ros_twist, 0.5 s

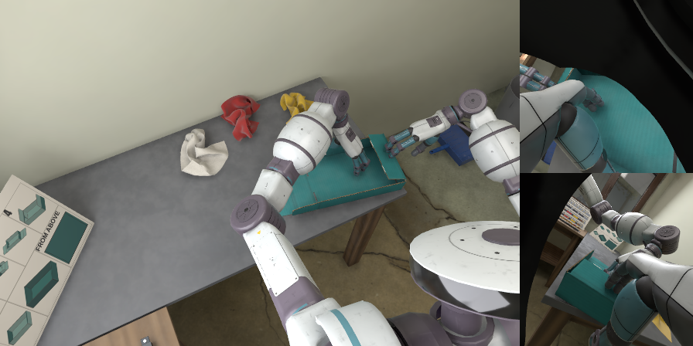R 682 -303 811, 2 41 -91, 1 91 41, 87, tips 21 5 153, 30 112 155, 6 113 154. L 743 -94 776, 17 14 -98, 73 65 22, 119, tips 20 23 148, 30 -137 150, 6 -137 151. Base. Camera 47 354 2007, 51 -12 -85, -29 -96 -4

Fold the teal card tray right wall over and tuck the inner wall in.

right_twist: {linear: {x: -0.001, y: 0.018, z: 0.003}, angular: {x: 0.00, y: 0.01, z: -0.02}}
right_gripper: {position: 0.066}
right_thumb: {thumb_x: -0.001, thumb_y: 0.019, thumb_z: -0.001}
right_index: {index_x: 0.000, index_y: -0.017, index_z: -0.001}
right_middle: {middle_x: 0.001, middle_y: -0.014, middle_z: 0.001}
left_twist: {linear: {x: 0.000, y: 0.000, z: 0.000}, angular: {x: 0.00, y: 0.00, z: 0.00}}
left_gripper: {position: 0.119}
left_thumb: {thumb_x: 0.001, thumb_y: -0.003, thumb_z: 0.000}
left_index: {index_x: 0.000, index_y: 0.000, index_z: 0.000}
left_middle: {middle_x: 0.000, middle_y: 0.000, middle_z: 0.000}
cmd_vel: {linear: {x: 0.000, y: 0.000}, angular: {z: 0.000}}
